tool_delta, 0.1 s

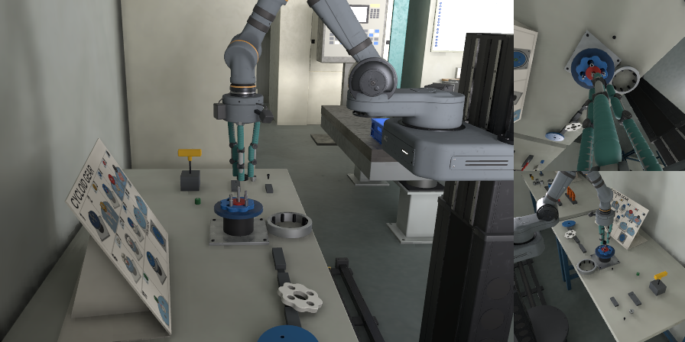R -31 369 1162, 0 100 0, 12 0 99, 29. Base. Camera 532, 0 30 95, 100 -2 0

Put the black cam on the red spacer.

R504493511500501508495
